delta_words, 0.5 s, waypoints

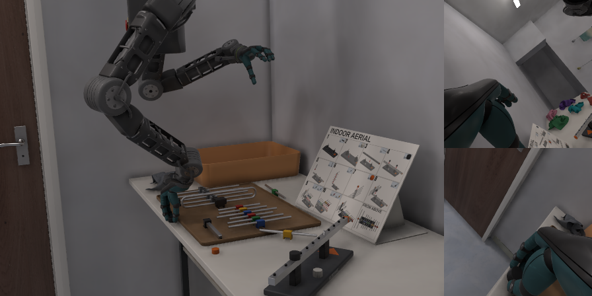R -185 563 1700, 0 100 0, -58 0 81, 18, tips 15 27 125, 24 60 126, 6 62 126, -10 40 66. L 130 120 1973, 34 71 -61, -34 70 62, 96, tips 15 12 123, 21 -106 124, 4 -106 125, -13 -107 122. Base. Camera 579, -1 20 98, 100 4 0

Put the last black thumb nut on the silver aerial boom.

R right 12 up 33 near 10 close 17t502517495i498494497m499493497r500500494 L right 0 B500500500
